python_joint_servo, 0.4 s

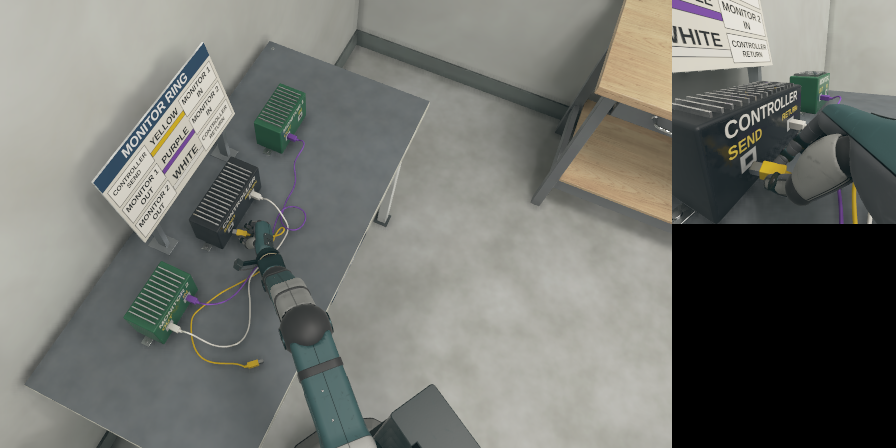R joints 103 74 73 -33 49, -82 -754 45, 31 -65 -69, -77 -60 22, 2, tips 16 35 124, 16 59 125, 7 45 63. Torso joints 713. Base. Camera 136 -66 1454, -28 -36 -89, -83 56 3
arm.servo_j([1.804, 1.296, 1.280, -0.578, 0.860])
arm.gripper.move(0.002)
arm.move_thumb(0.016, 0.035, 0.124)
arm.move_index(0.016, 0.059, 0.125)
arm.move_middle(0.007, 0.045, 0.063)
torso.move(0.713)
base.move(0.000, 0.000, 0.000)

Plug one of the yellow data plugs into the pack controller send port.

arm.servo_j([1.804, 1.308, 1.275, -0.589, 0.964])
arm.gripper.move(0.001)
arm.move_thumb(0.018, 0.060, 0.113)
arm.move_index(0.021, 0.033, 0.113)
